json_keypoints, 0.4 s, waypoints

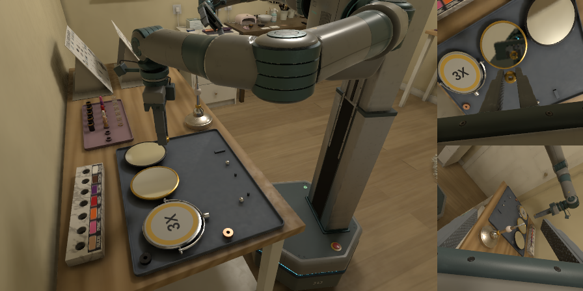R 435 -333 307, -10 94 -33, 61 32 72, 128. L 646 261 179, 1 0 -100, -6 -100 0, 22. Base. Camera 561 920 614, -9 -81 -58, -99 11 0
{"right": {"points": [446.9, -445.8, 347.5, 389.6, -357.3, 253.9, 480.3, -309.5, 360.7]}, "left": {"points": [645.0, 261.0, 298.5, 644.5, 240.4, 178.5, 647.1, 282.2, 178.6]}, "base": [0.0, 0.0, 0.000]}

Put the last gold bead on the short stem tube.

{"right": {"points": [446.7, -446.2, 347.5, 389.6, -357.6, 253.9, 480.2, -309.9, 360.8]}, "left": {"points": [603.2, 111.7, 338.8, 599.8, 102.4, 218.8, 605.8, 121.5, 218.9]}}
